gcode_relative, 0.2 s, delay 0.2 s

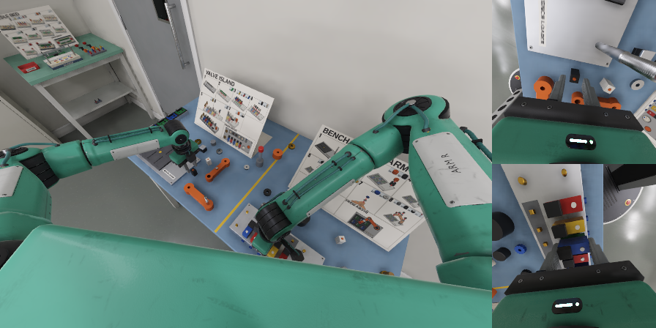R 281 -37 72, 0 0 -100, -87 50 0, 56. L 551 316 60, 0 0 -100, 88 -48 0, 34. Base. Camera 128 12 713, 58 8 -81, 14 -99 0

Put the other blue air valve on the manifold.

T1 G91 G1 X2.2 Y0.9 Z-1.4 A0.0 B0.0 C0.0 S44.8
